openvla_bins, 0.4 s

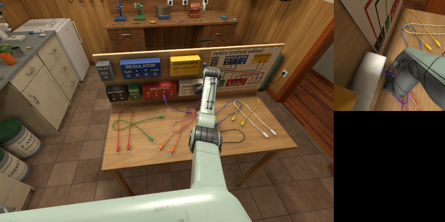R 200 -103 962, -51 23 83, 85 27 45, 0, tips 24 44 127, 25 66 129, 8 54 76, -13 51 68. Base. Head 83 48. Camera 742, 0 -67 -74

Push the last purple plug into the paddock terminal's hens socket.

127 126 129 128 128 128 1 128 128 128 128 128 128 128 128 128 128 128 128 128 128 128 128 128
